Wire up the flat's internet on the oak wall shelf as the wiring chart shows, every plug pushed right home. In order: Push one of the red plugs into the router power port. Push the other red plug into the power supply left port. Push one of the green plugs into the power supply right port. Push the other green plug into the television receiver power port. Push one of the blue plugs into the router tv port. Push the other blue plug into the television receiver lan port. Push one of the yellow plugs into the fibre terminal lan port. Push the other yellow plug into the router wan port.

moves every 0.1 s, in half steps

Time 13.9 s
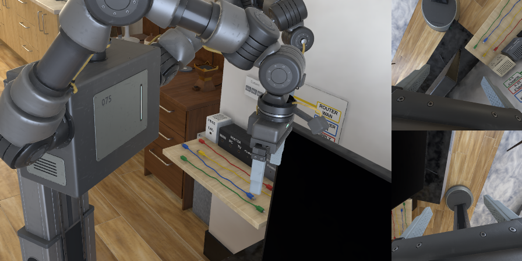C527 R537616433500600500455500411110e468529427 L568634551492600494550509586110e542558608

L447564523492508508500
L451564519494508508500
L455564515494510506500
L461562516494510506500
L467562514492508504500
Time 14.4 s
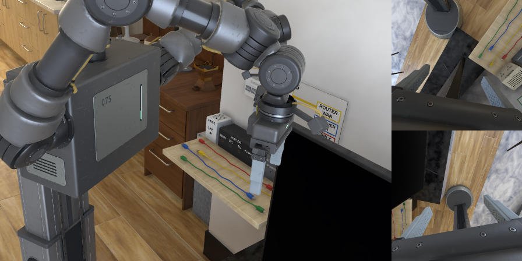C527 R537616433500600500454500411110e468529427 L555651556486598488556518581110e541572619

L473560512494508502500
L479558513494508502500
L483558513496508502500
L487558513496508500500e499558522
L489558517496506498500
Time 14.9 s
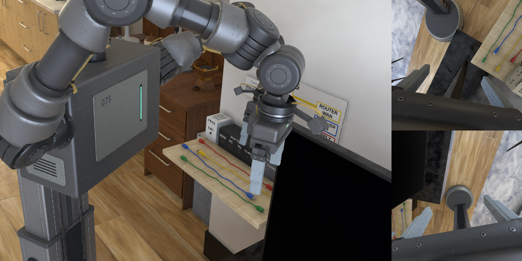C527 R537616433500600500454500411110e468529427 L551666559484598485561522576110e540585625

L493558522498506498500
L497558524498506496500e493544518
L498558526500506496500
L500558530502506496500e489542515
L502558534504506496500
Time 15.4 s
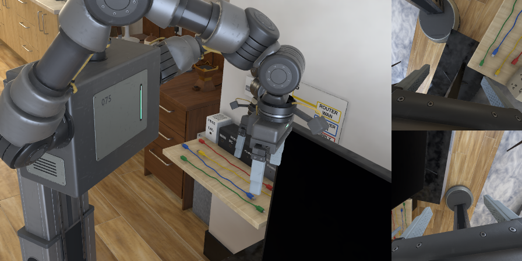C527 R537616433500600500455500411110e468529427 L550680565486598485565520573110e538596630

L504556540504506496500
L503556544506506496500
L501558548508506496500
L501556552508506496500
L501552554508506496500e481530517
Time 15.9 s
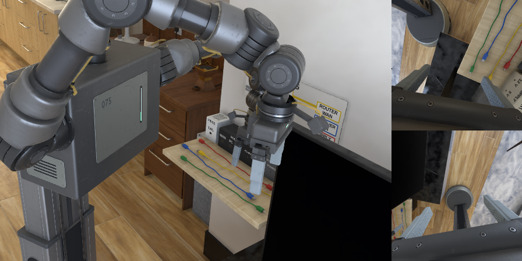C527 R537616433500600500454500411110e468530428 L551696578488599492570514570110e535603633

Re504494498 L499550556508506496500
L499548558510508497500e481522515
Re504492498 L498544562510508497500
L498542564510508497500e477524517
Re502490496 L502534562508508496500
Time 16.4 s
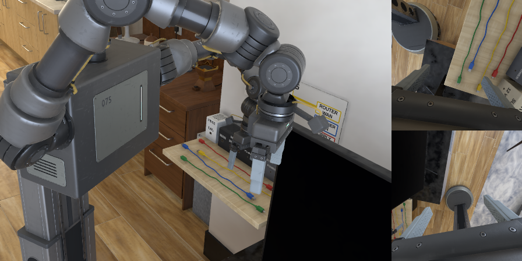C527 R537617433500600500454500411110e468529428 L551707593490600501575507566110e530607637

L500536562508508496500e477520517
L503526556508508496500
L503526554508510496500
L507518543504510496500
L508514533502508496500e488498507
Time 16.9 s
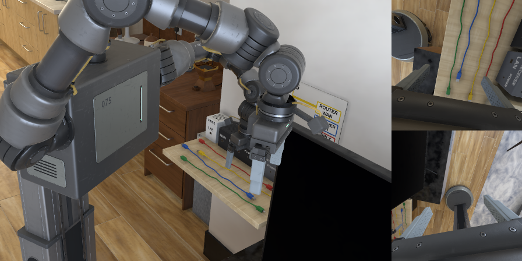C527 R537616433500600500454500411110e468530427 L552714606493600507580502560110e525611640

L507508522502504496500
L507504516500504496500
L504502508
L502500502
hold
